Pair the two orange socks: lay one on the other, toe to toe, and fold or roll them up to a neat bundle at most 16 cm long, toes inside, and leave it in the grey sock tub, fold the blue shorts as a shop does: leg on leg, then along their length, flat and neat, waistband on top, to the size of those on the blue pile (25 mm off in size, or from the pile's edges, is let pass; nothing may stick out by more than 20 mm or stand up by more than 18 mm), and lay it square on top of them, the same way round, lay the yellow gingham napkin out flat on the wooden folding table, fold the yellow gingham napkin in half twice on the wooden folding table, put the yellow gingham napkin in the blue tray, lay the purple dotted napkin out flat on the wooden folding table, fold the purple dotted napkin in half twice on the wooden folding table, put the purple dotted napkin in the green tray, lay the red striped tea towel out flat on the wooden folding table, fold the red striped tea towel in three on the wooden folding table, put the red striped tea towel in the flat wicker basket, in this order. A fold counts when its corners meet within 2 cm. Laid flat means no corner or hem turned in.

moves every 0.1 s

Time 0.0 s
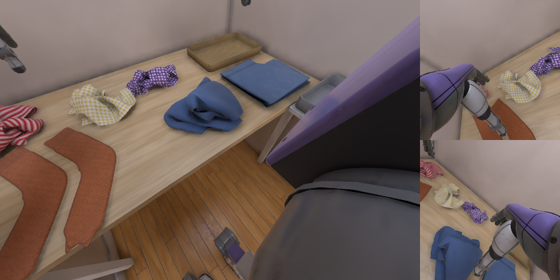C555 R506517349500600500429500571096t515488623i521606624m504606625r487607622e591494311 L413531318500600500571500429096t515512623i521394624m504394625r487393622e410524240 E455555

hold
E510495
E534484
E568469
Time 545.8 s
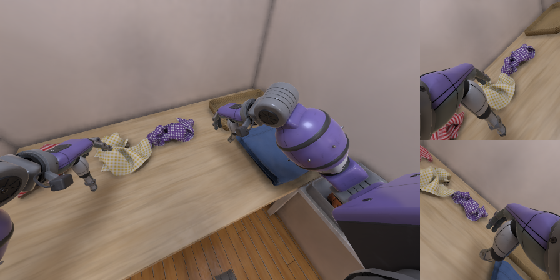C548 R512590338492599511442486581049t515515624i524579626m507580625r490540566e590583281 L423590304499599514509514401096t515512623i524394624m506394625r490459566e403582214 E480549

B509532527
B508529524
B507525521
B505520517
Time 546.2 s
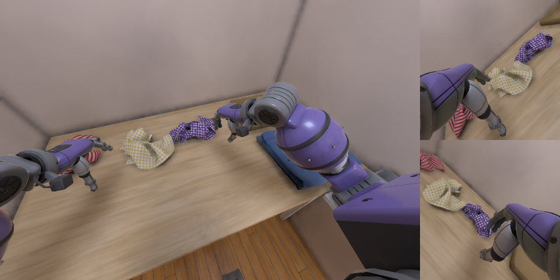C548 R513590338492599511442487581049t515515624i524579626m507580625r490540566e589583282 L424590304499599514509514401096t515512623i524394624m506394625r490459566e402582214 E480549

B504514512
B502508507
hold
hold
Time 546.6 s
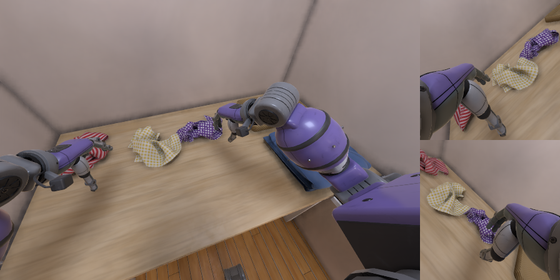C548 R512590338492599511442486581049t515515624i524579626m507580625r490540566e588583282 L423590304499599514509514401096t515512623i524394624m506394625r490459566e401582213 E480549

E501500
E514504
E540511
E566519
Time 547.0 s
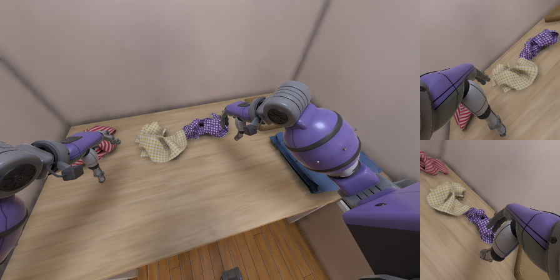C550 R522589337493599512450486585049t515515624i524579626m507580625r490540566e592583275 L430590311500599514501514401096t515512623i524394624m506394625r490459566e399581222 E485550

E577522
E564518
hold
hold
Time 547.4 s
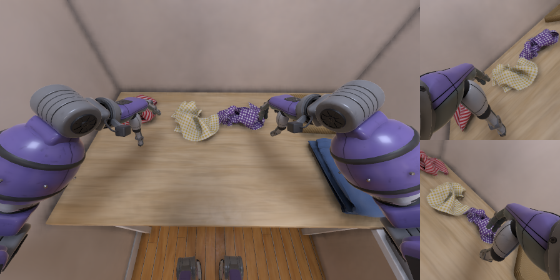C554 R548588329496599513473486595049t515515624i524579626m507580625r490540566e600581251 L453588327504599513476514404096t515512623i524394624m506394625r490459566e401580249 E499554

hold
hold
hold
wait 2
R494501506499501500500t500504500i499499500m500499500
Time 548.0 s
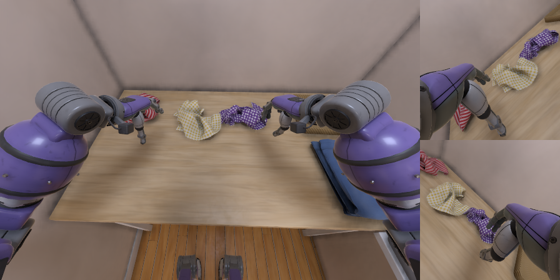C554 R549588329496599513474487596049t515515624i524579626m507580625r490540566e600581250 L454588328504599513475514404096t515512623i524394624m506394625r490459566e401580250 E500554

R487503514498502500500t501508499i499496499m499496499r500501498
R478505522498503500500t500501500i500498500m500498500r500501500
R473506527497504499500m500499500r500500501
R471506529497504499500
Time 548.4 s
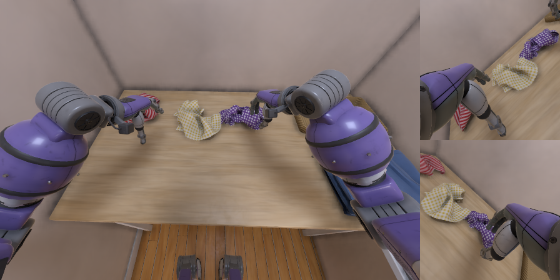C554 R539590338498600509478491597045t515518624i524577626m506577625r490540566e591583261 L454588328504599513475514404096t515512623i524394624m506394625r490459566e401580250 E500554

R470506529497504499500
R470506529497504499500t500499500
R471506530498504500500
R470506531498505500500
